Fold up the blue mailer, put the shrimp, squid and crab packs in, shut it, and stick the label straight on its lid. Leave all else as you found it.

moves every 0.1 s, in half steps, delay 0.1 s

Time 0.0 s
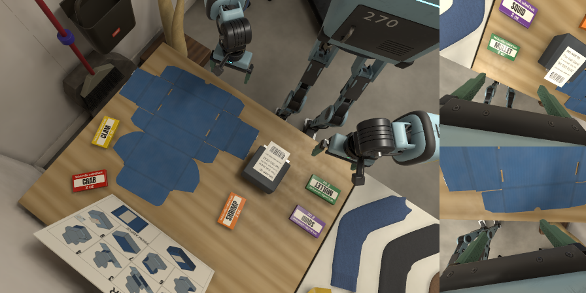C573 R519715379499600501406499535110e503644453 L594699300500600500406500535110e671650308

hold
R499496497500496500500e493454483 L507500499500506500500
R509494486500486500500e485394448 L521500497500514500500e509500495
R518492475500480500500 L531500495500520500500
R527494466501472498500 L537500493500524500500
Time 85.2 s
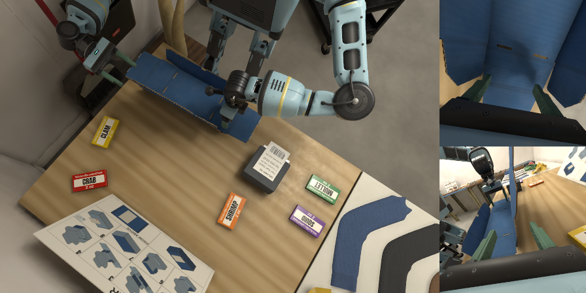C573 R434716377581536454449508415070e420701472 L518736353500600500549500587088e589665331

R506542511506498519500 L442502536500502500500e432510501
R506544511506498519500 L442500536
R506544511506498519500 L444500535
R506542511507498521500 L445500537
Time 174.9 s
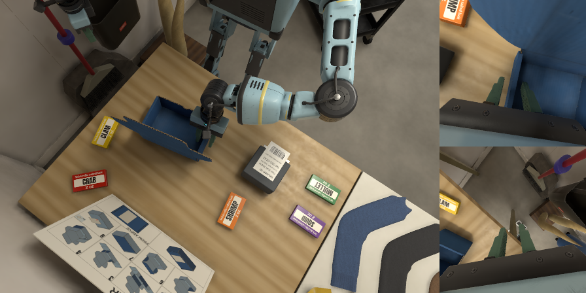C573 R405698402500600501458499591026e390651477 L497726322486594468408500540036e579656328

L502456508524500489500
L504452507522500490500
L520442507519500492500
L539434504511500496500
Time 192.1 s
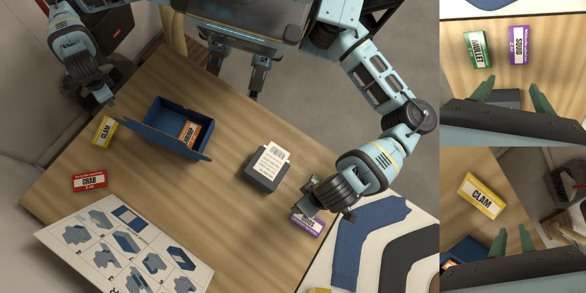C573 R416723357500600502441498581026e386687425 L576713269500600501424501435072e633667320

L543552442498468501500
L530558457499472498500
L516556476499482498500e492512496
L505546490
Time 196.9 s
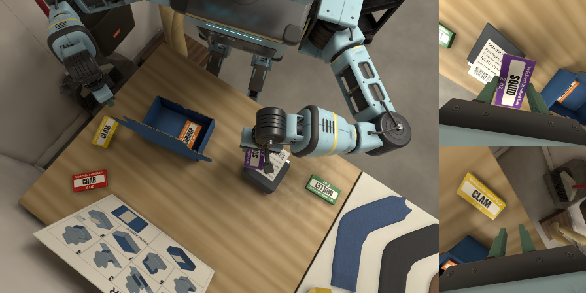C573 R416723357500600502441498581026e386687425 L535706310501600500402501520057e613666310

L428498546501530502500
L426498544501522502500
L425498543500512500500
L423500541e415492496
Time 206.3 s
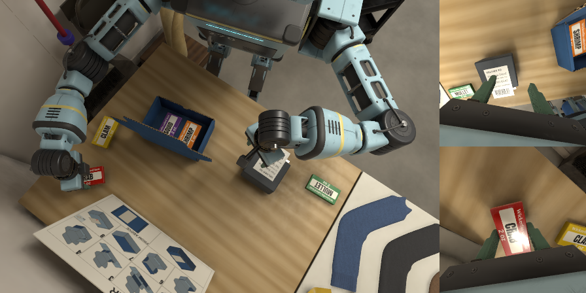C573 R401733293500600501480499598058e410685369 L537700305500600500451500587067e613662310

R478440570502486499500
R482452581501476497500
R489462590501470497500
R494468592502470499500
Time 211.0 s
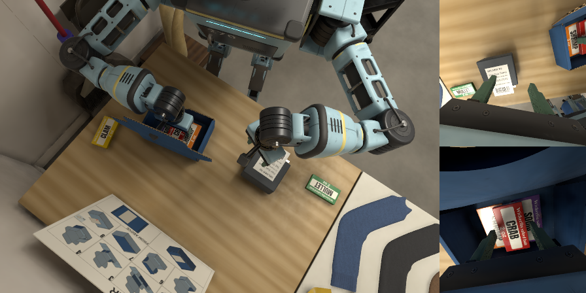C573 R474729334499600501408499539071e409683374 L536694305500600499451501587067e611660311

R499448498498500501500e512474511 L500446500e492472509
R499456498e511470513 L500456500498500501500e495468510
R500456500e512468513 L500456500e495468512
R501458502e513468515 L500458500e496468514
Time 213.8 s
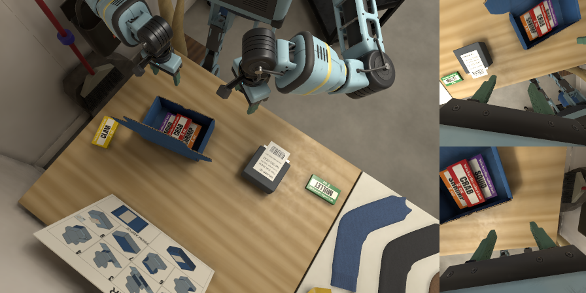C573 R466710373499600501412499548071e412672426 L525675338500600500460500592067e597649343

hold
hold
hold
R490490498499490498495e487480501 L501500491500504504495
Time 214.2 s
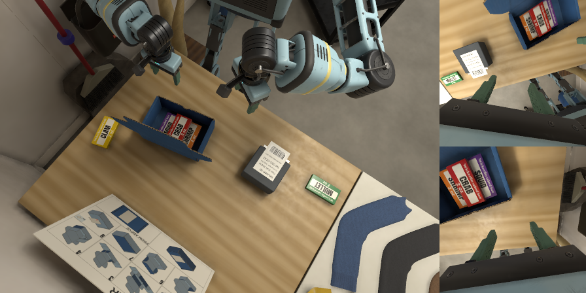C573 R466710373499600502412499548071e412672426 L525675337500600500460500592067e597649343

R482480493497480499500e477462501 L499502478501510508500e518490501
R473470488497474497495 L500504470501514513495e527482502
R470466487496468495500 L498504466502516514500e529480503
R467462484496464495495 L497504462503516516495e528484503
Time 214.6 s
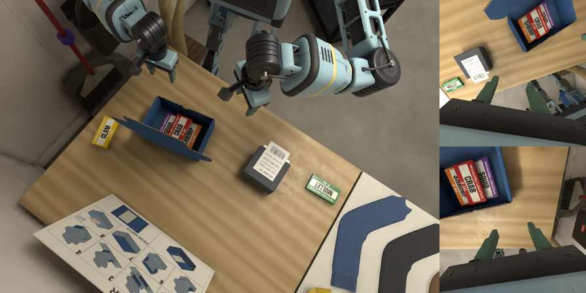C573 R462706372500600500407500537062e409666427 L525675334494600501466497594058e601647343

R465462480497464497500 L497504462501518517500
R466466477497464497495 L497508462501518517495
R467466475496464495500 L495510463503516516500
R469468474496466495495 L493508464503516516495
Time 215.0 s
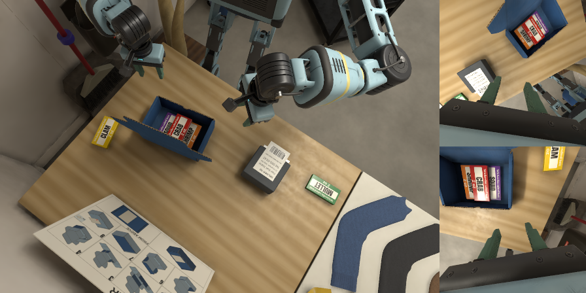C573 R455698368504600498401504510052e405661428 L524677326482598504479493597048e605646344

R468468472495466498500 L491510465501518517500
R469470470497464497495 L491510465501518517495
R469470468496464495500 L489510465503516516500
R469472468496464495495 L488512466503516516496
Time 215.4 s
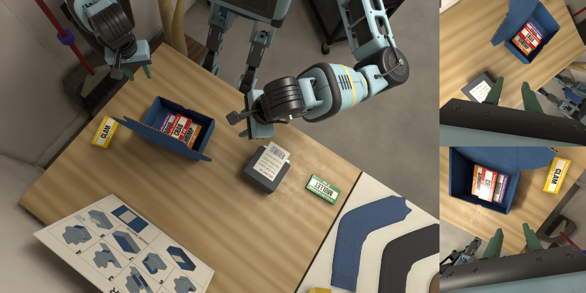C573 R447691361508600496402507480042e404655427 L522679317470595509495489599038e606649345

R468474466495464498500 L486514467501518517500
R472476464495464498500 L486514467501518517500
R473478462496464495500 L486514467501516517500
R472480460496464495500 L485516470501516517500
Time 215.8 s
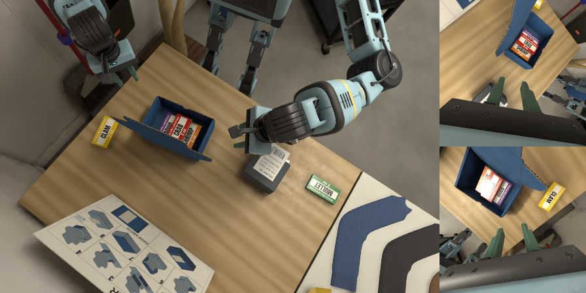C573 R441685353512599496411509454037e405651424 L519682310460590515509487599034e602652344

R472484460495464498500 L483518470503516516500
R476486458495464498503 L480518474503518516500
R477490456497466497500 L480518474500518515500
R479494452497464497495 L479520476500516515500
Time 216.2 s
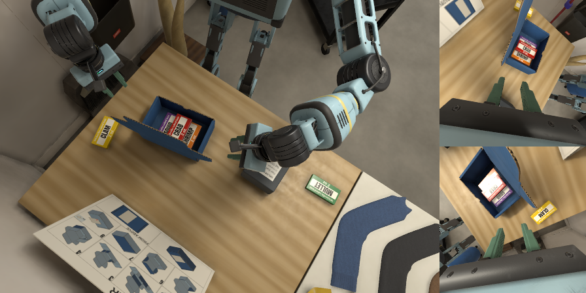C573 R435682345516599496425510435039e408649419 L516685304452585522522487597034e598654344

R480502454494464496500 L478522479503516516500
R485512456494464496500 L477524482503516516500
R489524459495466498500 L477524486502516514500
R497532467495470498500 L477524492499510509500
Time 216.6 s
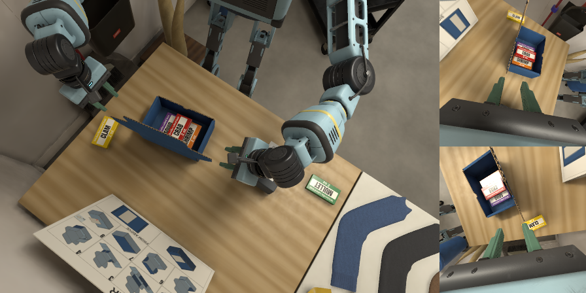C573 R431682336520598498445510417040e416645411 L512690300446578530536489593034e589656344

R502536480497478499500 L481524495
R505532491498488501500 L485522500
R507524495498496501500 L488516503
R503514497
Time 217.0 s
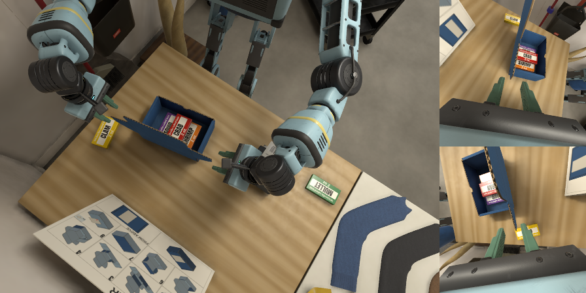C573 R432689331521598500460509409034e422646407 L507695298444576532540491591034e582657344

hold
hold
L500500500
R501504502 L496502502
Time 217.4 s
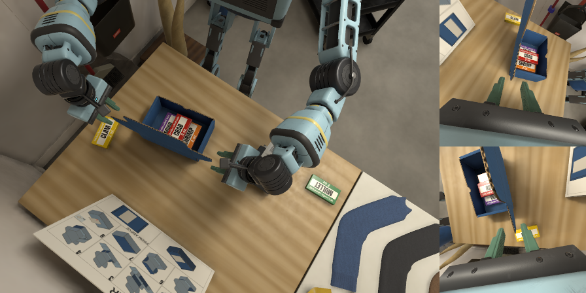C573 R432691330521598500461508408034e422647406 L507696299444576532540491591034e582658344

R503516501 L487516506
R506532499e499510503 L477532512
R508540499 L472540516
R506534499 L473536514
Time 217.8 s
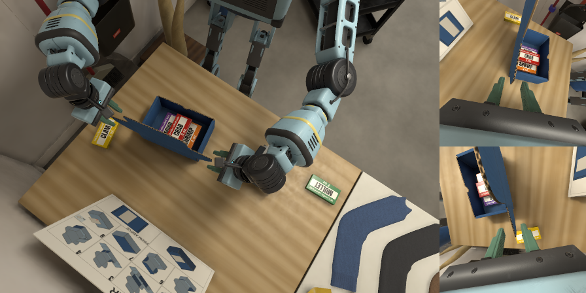C573 R433696330521598500461508408034e422648407 L503700301444576532540491591034e580660345

R506520499 L482522510
hold
hold
hold
hold
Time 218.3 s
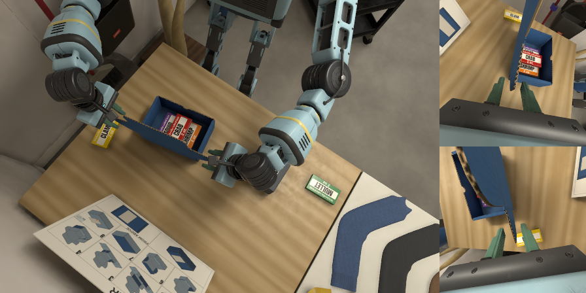C573 R434700330521598500461508408034e423650407 L500704302444576532540491591034e578662346

hold
hold
R499500498
hold
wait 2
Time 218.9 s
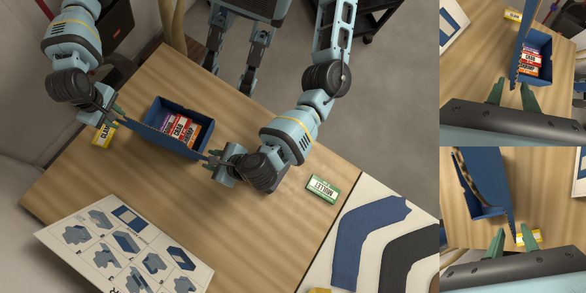C573 R434700330521598500460508409034e423650407 L500704302444576532540491591034e578662346

R500500500500500500493 L500500500500500500493
hold
R500500500500500500493 L500500500500500500493
R500500500500500500493
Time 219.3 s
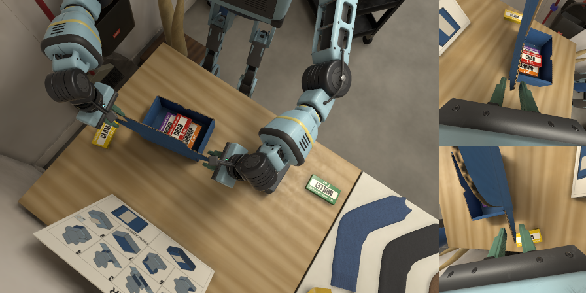C573 R434700330521598500460508409023e423650407 L500704302444576532540491591020e578662346

R500500500500500500493 L500500500500500500493
R500500500500500500493
R500500500500500500494 L500500500500500500495
R500500500500500500495
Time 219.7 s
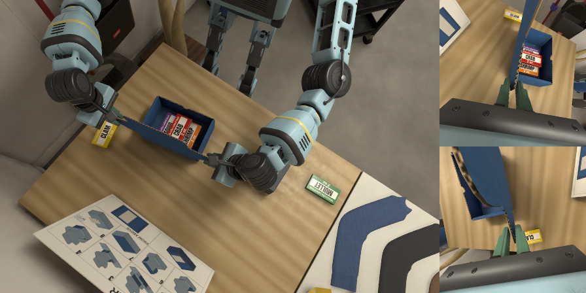C573 R434700330521598500460508409010e423650407 L500704302444576532540491591007e578662346

R500500500500500500497 L500500500500500500497
R500500500500500500497
hold
hold
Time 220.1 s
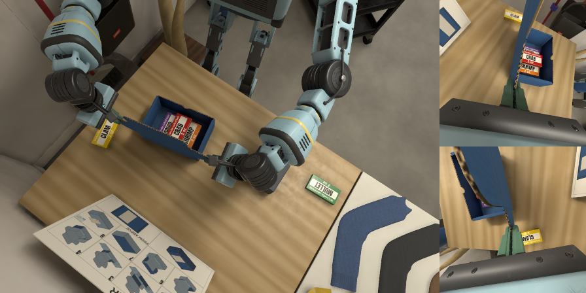C573 R434700330521598500460508409002e423650407 L500704302444576532540491591002e578662346

L500500500500500500497
R500500500500500500497
hold
L501500502502500499504
R501500502500500500504
hold
R500500500
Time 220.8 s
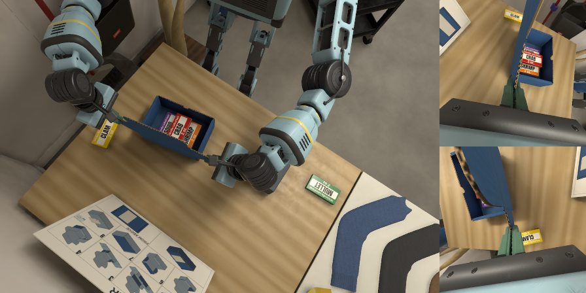C573 R434700330521598500460508409002e423650407 L500704302444576532540491591002e578662346

L500500500500500500500
hold
hold
R502500506500514500500 L502500506499484498500
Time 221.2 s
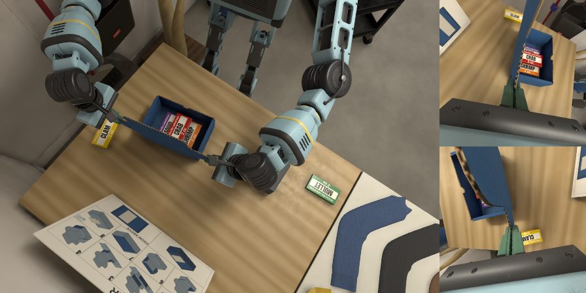C573 R434700330521598500460508409002e423650407 L500704302444576532540491591002e578662346

R505500511501530502500 L505498511499470498500
R508498514502538504500 L505498517499464498500
R510500513501538502500 L503498518499464498500e562512508
R510500513503536501500 L503500516501464497500
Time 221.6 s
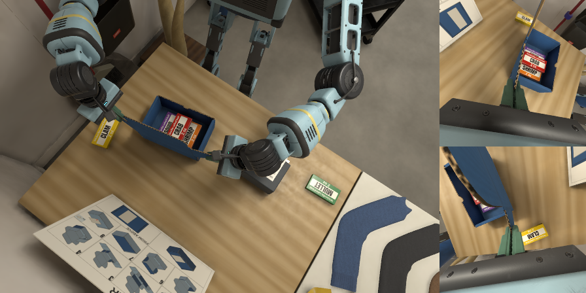C573 R435699332519598496442508419002e419652410 L501704305440578518519492598002e589666347

R512500512503536501500 L501500517501462497500
R511500510502538504500 L500500515498462496500
R513500510502538504500 L498500516498464496500
R512500508503536503500 L496500517501464497500
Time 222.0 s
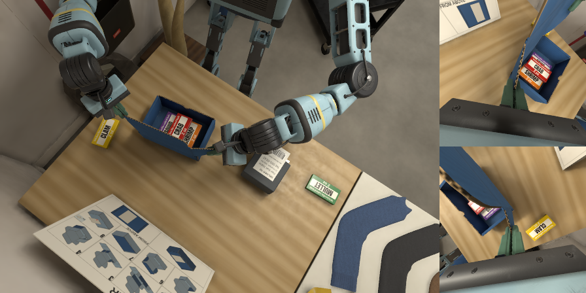C573 R437699335515599491422506438002e415654414 L501704308439579500491493599002e599668349

R514498507503536501500 L496500517501464497500
R514498507503538503500 L495500518500464496500
R516498506503536503500e496498502 L494500516500464496500
R518498505503536503500 L494500516501464497500
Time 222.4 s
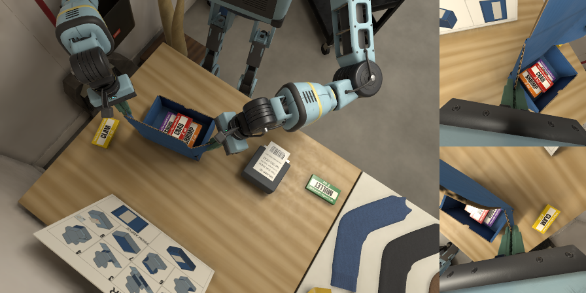C573 R440699336510599489407505463002e414656416 L501703311443581483464494593002e603669350

R517498504503536503500 L491500515501464497500
R517500504503536503500 L491500515500464496500
R516500502501536502500 L488500514498464496500
R518500501501536502500 L488502512499464498500e469506498
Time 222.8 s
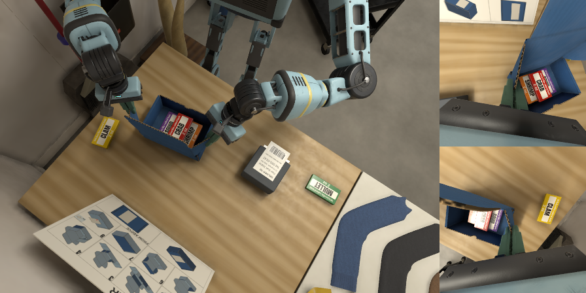C573 R444699337504599489400503493002e414656415 L499703315454582466437497577002e599671350

R517498499502536504500 L486500513499466498500
R516500497502536504500 L485500511499464498500
R516500497503536501500 L485500511499464498500
R516500497503536501500 L485500511498464496500
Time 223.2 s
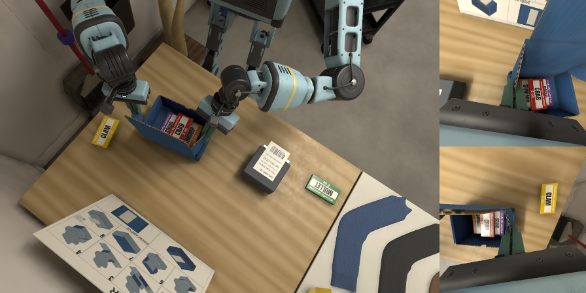C573 R447698337498599489402501521002e417657413 L496703317467582453418499557002e590673350

R517500495501536502500 L484500509498464496500
R517500495502536504500 L483500507499466498500
R515500496501532502500 L485500506501468497500
R509500496501520502500 L489500505501480497500
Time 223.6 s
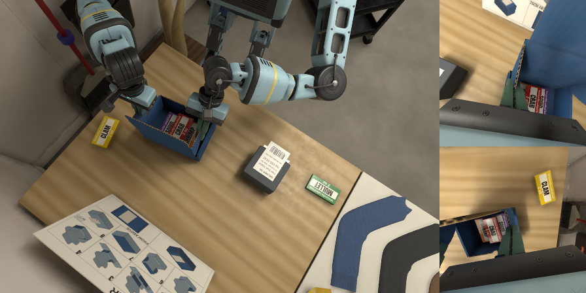C573 R450698336494599491410498544002e420657411 L494703318480582446407501536002e582674351

hold
R502500499500500500500
hold
R503500501 L499500503498502501500
R505504507491498504500e486500513 L501504506492502506500
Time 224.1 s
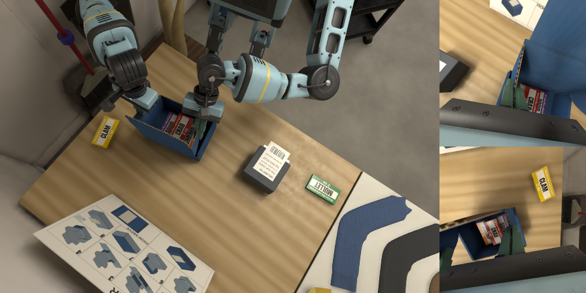C573 R450699336493599492413498549002e422658410 L493703319484582445405502530002e577675351

R508508514482498508500 L503510512482502510500
R510510518478498509500 L504512514478502509500
R510510518478500509500 L504512515478500509500e522516506
R509510516478500509500 L506512513479502511500
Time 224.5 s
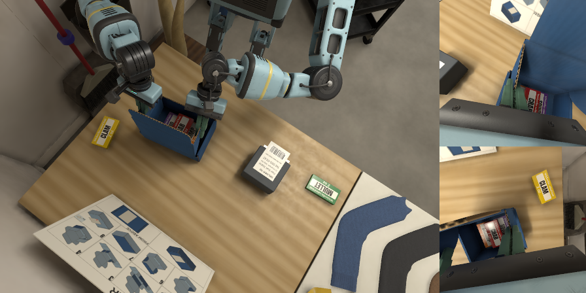C573 R452700338487597480413499549002e417659414 L494704321480574436405500530002e581678353

R509512516478498509500 L505514511479502511500
R509514516478498509500 L503514512478502509500
R508514514478500509500 L503514512478500509500
R508516514477500512500 L503514512478500509500
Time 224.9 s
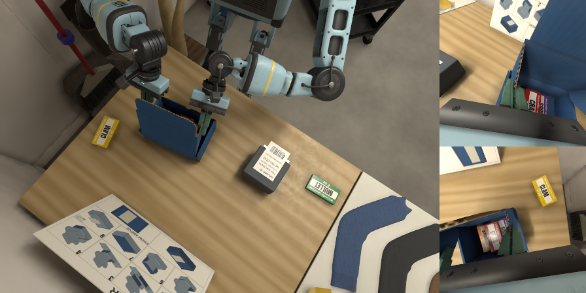C573 R453703342480590462413501549002e413665421 L495707324474559423405498530002e586683356

R508516514477498512500 L502516510476502510500
R507516512476498510500 L503516507476502510500
R507516512478498509500 L503516507479502511500e512514512
R507518510479500511500 L505516507479502511500
